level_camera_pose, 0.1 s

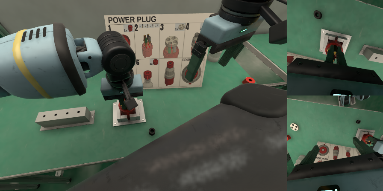R 168 213 244, 0 100 0, -88 0 -47, 110. L -60 363 223, 0 100 0, -99 0 -15, 10. Camera 453, 0 81 59, 100 0 0
R542553311500600500412500453110 L485591306500600500401500485010

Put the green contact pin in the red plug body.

L485591306500600500401500485024
